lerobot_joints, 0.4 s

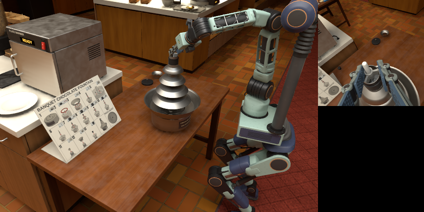R joints -64 2 -23 94 -50 85 93, 475 104 442, 53 -57 -63, -73 -69 0, 31. Torso joints 186. Base. Camera 151 1313 923, 27 -80 -54, -95 -33 1
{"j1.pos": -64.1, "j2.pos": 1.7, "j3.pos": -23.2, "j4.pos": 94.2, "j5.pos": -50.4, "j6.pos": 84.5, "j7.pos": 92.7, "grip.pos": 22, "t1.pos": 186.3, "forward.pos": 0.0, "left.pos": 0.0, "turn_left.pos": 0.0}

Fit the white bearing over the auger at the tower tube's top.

{"j1.pos": -64.0, "j2.pos": 1.8, "j3.pos": -23.2, "j4.pos": 94.9, "j5.pos": -50.4, "j6.pos": 84.0, "j7.pos": 93.2, "grip.pos": 14, "t1.pos": 186.3, "forward.pos": 0.0, "left.pos": 0.0, "turn_left.pos": 0.0}
